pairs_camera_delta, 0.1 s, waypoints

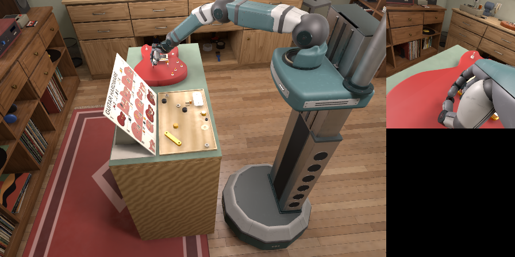R -234 -373 1466, -39 75 54, -37 -66 65, 3, tips 18 33 107, 18 58 108, 6 44 65. Base. Camera 1728, -2 -69 -72

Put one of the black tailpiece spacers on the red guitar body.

position x=-2 y=-4 z=+3 rotation rx=+0.3 ry=-0.6 rz=-0.2 grip=-3 thumb thumb_x=+0 thumb_y=+2 thumb_z=-1 index index_x=+1 index_y=-5 index_z=-2 middle middle_x=+0 middle_y=+0 middle_z=+0 | base forward=+0 left=+0 turn_left=+0.0
